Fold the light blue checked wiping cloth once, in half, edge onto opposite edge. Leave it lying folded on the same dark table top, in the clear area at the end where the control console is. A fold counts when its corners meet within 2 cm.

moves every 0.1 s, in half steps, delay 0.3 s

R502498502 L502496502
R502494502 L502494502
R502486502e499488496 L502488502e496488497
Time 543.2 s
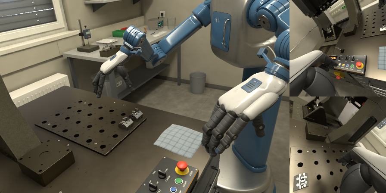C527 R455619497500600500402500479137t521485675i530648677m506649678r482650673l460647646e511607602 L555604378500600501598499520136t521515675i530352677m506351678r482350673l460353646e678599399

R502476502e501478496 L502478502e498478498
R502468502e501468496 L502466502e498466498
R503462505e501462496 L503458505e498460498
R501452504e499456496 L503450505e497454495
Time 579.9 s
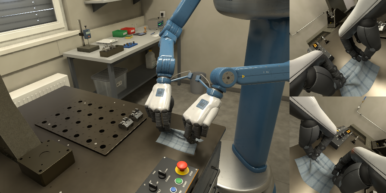C527 R514649459507600497461500408000t525564672i534581677m508575675r485561580l469559572e535572598 L539649440494600504577502563000t523439676i537434677m510427678r486439579l469440572e678586470

hold
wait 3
R501488504 L502486502
R501478504 L500476502
R502476502 L500472502
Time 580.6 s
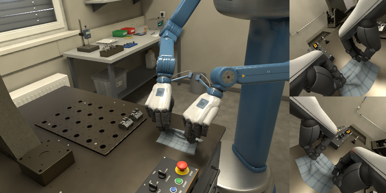C527 R514649459507600497462500408000t525564672i534581677m508575675r485561579l469559572e535572598 L539649440494600505577502563000t523439676i537434677m510427678r486439579l469440572e678586470

R502482502 L500476502
R502488502 L502486502
hold
hold
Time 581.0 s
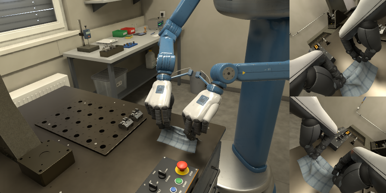C527 R514645459506600497461500408000t525564672i534581677m508575675r485561579l469559572e534571599 L539645440494600504577502563000t523439676i537434677m510427678r486439579l469440572e678585469

hold
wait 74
R505476509507500495500 L505476509507502493500
R509456518514498490500 L509454518516504486500
R515444533520498487500 L515444533521502483500
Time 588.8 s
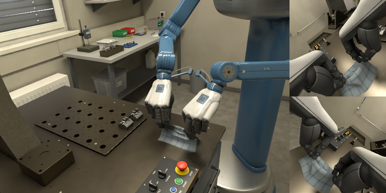C527 R514645459507600497461500408000t525564672i534581677m508575675r485561579l469559572e534571599 L539644440494600505577502563000t523439676i537434677m510427678r486439579l469440572e678585469

R523450548523500483500e464470498 L521450546523502481500
R527462559523500481500 L525462561523502481500
R530478565525498482500 L530478567523500481500
R529492561525498482500 L529494563523500479500
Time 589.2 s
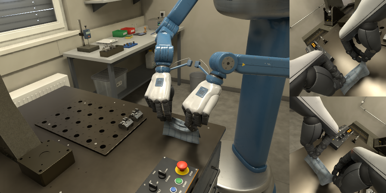C527 R518635466515598509462514408000t525564672i534581677m508575675r485561579l469559572e528567599 L542635447505598518578485561000t523439676i537434677m510427679r486439579l469440572e674586464

R525502550525500482500 L525502550523502479500
R516512529523500483500 L516512529521502483500
R505518507518500487500 L505518509516500486500
R490520486514500490500 L490522484512500490500
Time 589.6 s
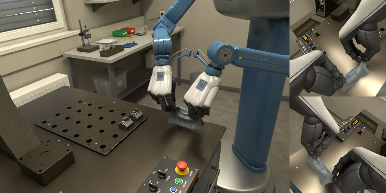C527 R524633479527593525465534412000t525564672i534581677m508575675r485561579l469559572e525564602 L549632460517593533575466557000t523438676i537434677m510427679r486439579l469440572e671588466

R479520468 L477520468507500495500
R468520457504500499500 L469520455
R465520450500500502500e490468434 L465520450
R464516448493500505500e476456446 L464518448495500503500
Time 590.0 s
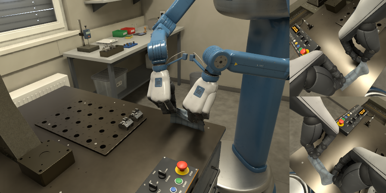C527 R523638477534588534469545416000t525564672i534581677m508575675r485561579l469559572e525563592 L547637458524588541572455553000t523438676i537434677m510427679r486439579l469440572e664589463

R465514454489500508500e474456461 L467514452491500507500
R478506474e483474479 L482506473491500507500
L497500493
R503496505
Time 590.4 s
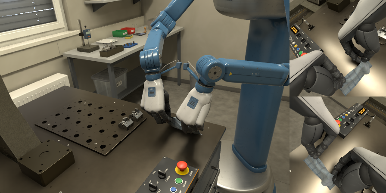C527 R515642466532589533469543415000t525564672i534581677m508575675r485561579l469559572e522554579 L539642447523589540573457554000t523438676i537434677m510427679r486439579l469440572e657589457

hold
hold
hold
R500498498
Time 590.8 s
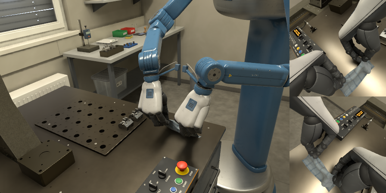C527 R514643465531590531468541415000t525564672i534581677m508575675r485561579l469559572e521554580 L538642446521590538573460555000t523438676i537434677m510427679r486439579l469440572e657589457

hold
hold
hold
R502498502
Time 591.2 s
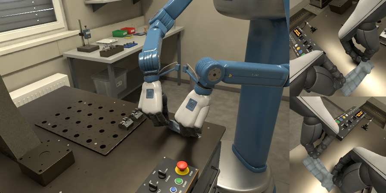C527 R514643464531590531468541415000t525564672i534581677m508575675r485561579l469559572e521554579 L538642445521590538573460555000t523438676i537434677m510427679r486439579l469440572e657589457

hold
R502498502
hold
hold
hold
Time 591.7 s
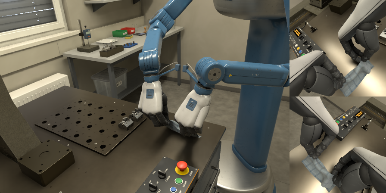C527 R513643464531590531468541415000t525564672i534581677m508575675r485561579l469559572e521554579 L538642445521590538573460555000t523438676i537434677m510427679r486439579l469440572e658589457

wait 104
R506498511e495494503 L506498511
R513498518500500502500e490492515 L511498518502498502500
R515500523e491498517 L513500520
R513504520 L514502516
R508502511 L508502511
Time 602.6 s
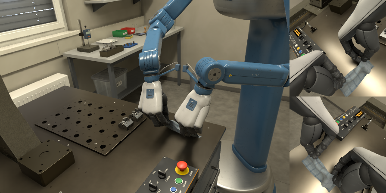C527 R514643465531590531467541415000t525564672i534581677m508575675r485561579l469559572e520553581 L539642447521590538573460555000t523438676i537434677m510427679r486439579l469440572e659589459

R503500505500500498500
hold
hold
L502498502
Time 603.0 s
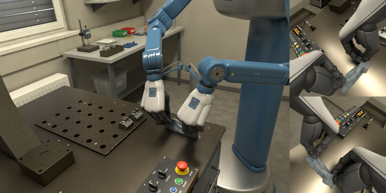C527 R516643468530590531467540414000t525564672i534581677m508575675r485561579l469559572e519554584 L541643449520590539573460555000t523438676i537434677m510427679r486439579l469440572e661589460

hold
R503496505 L503498505
R503496507 L503498505
hold
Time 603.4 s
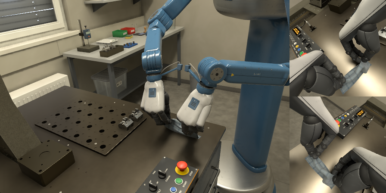C527 R516644468531590531467541415000t525564672i534581677m508575675r485561579l469559572e519554584 L540643449520590539573460555000t523438676i537434677m510427679r486439579l469440572e661589460

hold
hold
hold
hold
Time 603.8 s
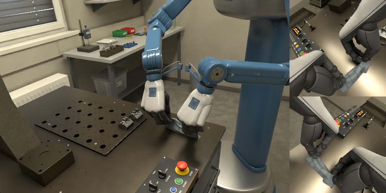C527 R516644469531590531467541415000t525564672i534581677m508575675r485561579l469559572e519554584 L541643449520590539573460555000t523438676i537434677m510427679r486439579l469440572e661589460

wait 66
Lm497521488
hold
R500492498504500499500 L500494500503500496500
R499484494509500493500 L499486496507500491500
R497480491514500490500 L497480493512502488500
R497482495516500488500 L497482495514502488500
R500486498511500492500 L498486500511500492500
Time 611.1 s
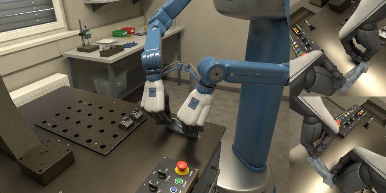C527 R516642468533588534468544416000t525564672i534581677m508575675r485561579l469559572e519552581 L541642449523588541572456554000t523438676i537434677m509427679r486439579l469440572e659590459

R502492502
hold
hold
hold
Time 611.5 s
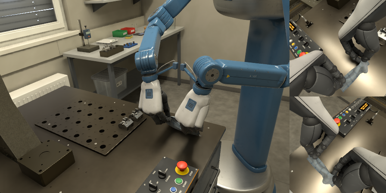C527 R516640467538583541471552420000t525564672i534581677m508575675r485561579l469559572e520550574 L540639448528584547569448550000t522438676i537434677m509427679r486439579l469440572e653590456

hold
R502498500
R504500503 L502500502
R507504509500498500500 L507504507
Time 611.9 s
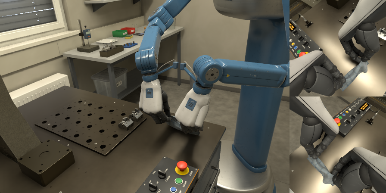C527 R516640468538583540471552420000t525564672i534581677m508575675r485561579l469559572e520550575 L540639449528584547569448550000t522438676i537434677m509427679r486439579l469440572e653590456

R508512513 L508510511
R507516509498500502500 L507514509500500502500
R503512505 L503512505498500502500
R502504502 L502506502
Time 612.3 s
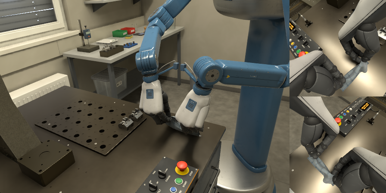C527 R517641469538583541472552420000t525564672i534581677m508575675r485561579l469559572e520550575 L541641449528584547569448550000t522438676i537434677m509427679r486439579l469440572e654590457

hold
hold
hold
hold
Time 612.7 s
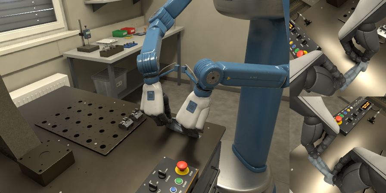C527 R517643469537584540471552419000t525564672i534581677m508575675r485561579l469559572e521551576 L541643450528584547569449551000t522438676i537434677m509427679r486439579l469440572e655590458

hold
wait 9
R506492511489500508500 L508492511489500508500
R511486520477500517500 L513486518479500519500
R516484529473500520500 L518484527474500522500
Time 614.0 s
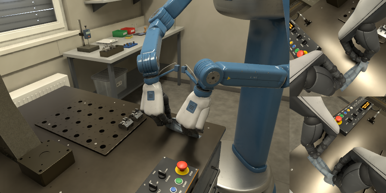C527 R517643469537584540471551419000t525564672i534581677m508575675r485561579l469559572e521551576 L541643450528584546570449551000t522438676i537434677m509427679r486439579l469440572e655590458

R520486529473500518500e493518586 L520486529473500520500
R518492525473500516500e500518577 L518490525475500518500
R515496521477500515500 L515496519479500517500
R510498512487500508500 L510498512488500510500
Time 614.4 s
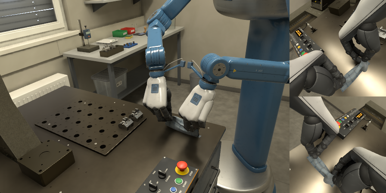C527 R519641472525594524466532412000t525564672i534581677m508575675r485561579l469559572e518555594 L543640453515594531575469558000t522438676i537434677m509427679r486439579l469440572e668588464

L505500507495500505500
hold
hold
L502498502
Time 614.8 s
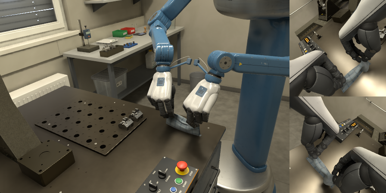C527 R520641474518598514464519409000t525564672i534581677m508575675r485561579l469559572e519558604 L545640455507598521577481561000t522438676i537434677m509427679r486439579l469440572e676586470

hold
hold
hold
hold
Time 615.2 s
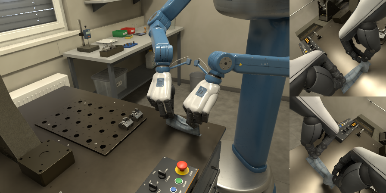C527 R520641474518597514464520409000t525564672i534581677m508575675r485561579l469559572e519558604 L545640455507597521577481561000t522438676i537434677m509427679r486439579l469440572e676586470

hold
hold
hold
hold
hold
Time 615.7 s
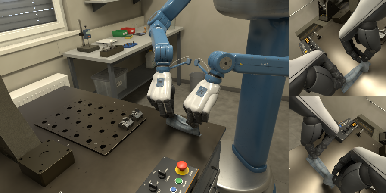C527 R520641474518597514464520409000t525564672i534581677m508575675r485561579l469559572e519558604 L545640455507597521577481561000t522438676i537434677m509427679r486439579l469440572e676586470

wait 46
R503496505 L505496507
R505496507 L510496514
R505496507 L512496516
R505498507 L510496514
hold
hold
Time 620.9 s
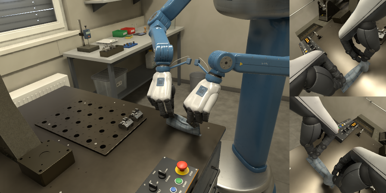C527 R521641475518597514464520409000t525564672i534581677m508575675r485561579l469559572e519558605 L546640456507597521577481561000t522438676i537434677m509427679r486439579l469440572e677586471

hold
hold
R502496502
R502496502
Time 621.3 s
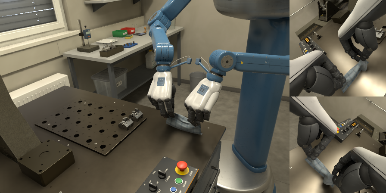C527 R521641475518597514464520409000t525564672i534581677m508575675r485561579l469559572e519558605 L547640457507597521577481561000t522438676i537434677m509427679r486439579l469440572e678586471

hold
R502498500
hold
hold
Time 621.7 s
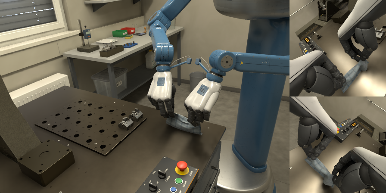C527 R521640475518597514464520409000t525564672i534581677m508575675r485561579l469559572e519558605 L547640457507597521577481561000t522438676i537434677m509427679r486439579l469440572e678586471

hold
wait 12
R498506498502500498500 L496506497503500496500
R493514493507502495500 L491514491505500493500
R488518484509502493500 L485514479509500493500e463508464
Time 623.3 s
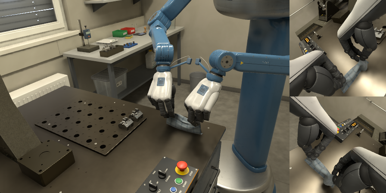C527 R521641475518597514464520409000t525564672i534581677m508575675r485561579l469559572e519558604 L547640457507597521577481561000t522438676i537434677m509427679r486439579l469440572e678586471

R483516477509500491500 L482514473511500492500e460508459
R484516475511500492500 L482514471511500492500
R485516479509500493500 L482516475509500493500
R490516486507500497500 L487518482507500495500
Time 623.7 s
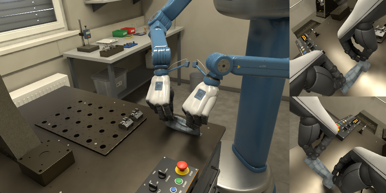C527 R519645472523595520465527411000t525564672i534581677m508575675r485561579l469559572e519557596 L544643454513595527576473559000t522438676i537434677m509427679r486439579l469440572e671587466

R493516493504500499500 L492516489505500497500
R498508498 L497508495
hold
hold
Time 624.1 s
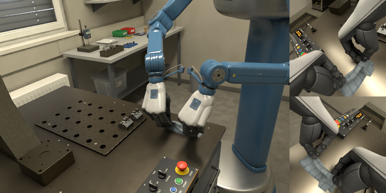C527 R516649468528592526466535413000t525564672i534581677m508575675r485561579l469559572e521556587 L541648449517593533575466557000t522438676i537434677m509427679r486439579l469440572e664589461

hold
hold
hold
hold
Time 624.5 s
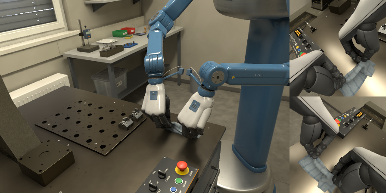C527 R516649468527593526466534412000t525564672i534581677m508575675r485561579l469559572e521556586 L541648449517593533575466557000t522438676i537434677m509427679r486439579l469440572e664589461

R502498502 L500498500
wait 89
R500502500493494505500 L500504500505500497500
R499508496487488508500 L499510496509500493500
R499510496482484511500 L497512495511500492500
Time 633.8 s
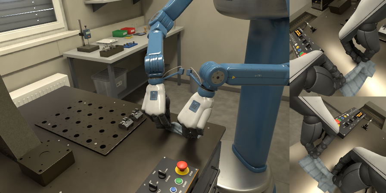C527 R516649468527593526466534412000t525564672i534581677m508575675r485561579l469559572e521556586 L540648449517593533575466557000t522438676i537434677m509427679r486439579l469440572e664589461

R498508498482484511500 L496510497509500491500
R500506502482484509500 L500506500507500493500
R502504502485486508500 L502504502505500497500
R501502504
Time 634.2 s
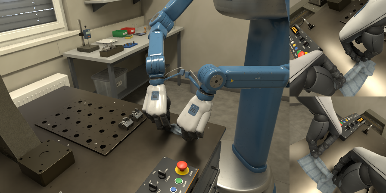C527 R515651466519596519473524407000t525564672i534581677m508575675r485561579l469559572e521558591 L540650448521590539573459555000t522438675i537434677m509427679r486439579l469440572e659589458

R502500502
R502498500498500500500
hold
hold
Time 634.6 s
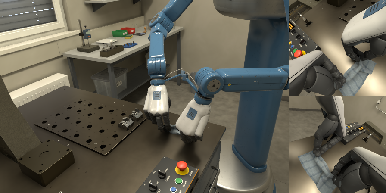C527 R514652466513598513479515403000t525564672i534581677m508575675r485561579l469559572e522559594 L540651448524588542572455553000t522438675i537434677m509427679r486439579l469440572e658589458

hold
hold
hold
hold
hold
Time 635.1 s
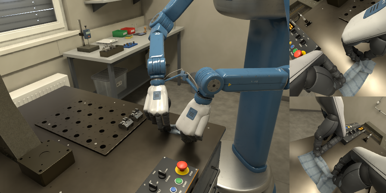C527 R514653465513598512479515403000t525564672i534581677m508575675r485561579l469559572e522559594 L540651448524588541572455553000t522438675i537434677m509427679r486439579l469440572e658589458

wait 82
R500498500502500498500 L498498498493500505500
R500498500504500499500 L497500493486500512500
R500498498504500499500 L497500493484498514500
R500500500504500499500 L499498496484498512500
Re496490485 L500498500489500508500
R500498502 L500498502
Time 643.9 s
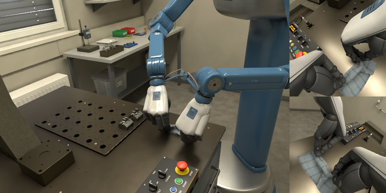C527 R514653465514598514479517404000t525564672i534581677m508575675r485561579l469559572e522559592 L539652446519591536574463556000t522438675i537434677m509427679r486439579l469440572e661589460

hold
hold
hold
hold
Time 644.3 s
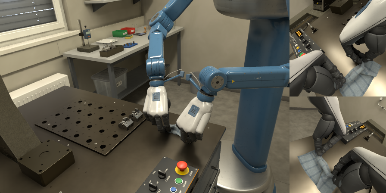C527 R514653465515598515480518404000t525564672i534581677m508575675r485561579l469559572e521557590 L538652446515594530575470558000t522438676i537434677m509427679r486439579l469440572e663589461

R500496502 L500498500
R498496500t500519491i496486494m500492495r500500501l501499502 L498496498t503472487i493509496m498514491r500500501l501501502
R497494495498498500500t498497500i498501499m500507500r501496504l501499504 L499494496t500499497i497493501m500495497r500501502l501502505
R497490493t497475503i499515500m500521502r501495509l501499507 L497490493498500502500t499524502i498473502m500480500r500502507l501502507
R497482493500504500500t496468505i500518501m500524503r500498508l501497510 L495482493495500505500t501525501i500471501m501479499r500503512l501502507
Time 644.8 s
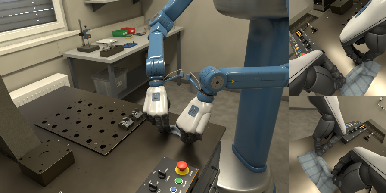C527 R514653465515598515480518404000t525564672i534581677m508575675r485561580l469559572e521557590 L538652445514594530575470558000t522438675i536434677m508427679r486439580l469441572e663589461

R495472493500508500500t497471504i501517501m500520503r500500506 L497472493493500507500t501529502i501474500m501478501l500501504
R492454497498512502500t499488502i501507501m500507501r500500503 L501454494491500507500t500513500i500487499m500489500l500500502
R492440501498514502500t500497500i500501500r500500503l500500502 L503440494489500506500t500505500m500496500r500500503l500500502
R493436505496514501500r500500503 L509436497489500508500i499499499l500500502
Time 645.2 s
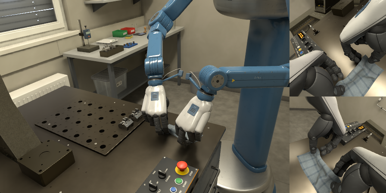C527 R512650463516598515478518404042t521536677i533598678m509598678r486557589l470556583e520556589 L537649443512595527576474559036t522462676i535405679m509404677r486443591l470443580e664588461

R495442509496512501500t500501500 L512442502489500508500t500499500m500501500l500500502
R496464510r500500502 L510464502l501500502
R499486504500502500500 L504486503
R500500502 Ll501501501
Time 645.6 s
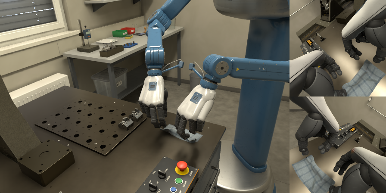C527 R510637463515598510468514407046t521533677i533599678m509600678r486557593l469556585e518555595 L538636441506598519577484561045t522467676i534401678m509400677r486443594l469443582e669587461

Ll500501501
hold
hold
R503496507 L503496505
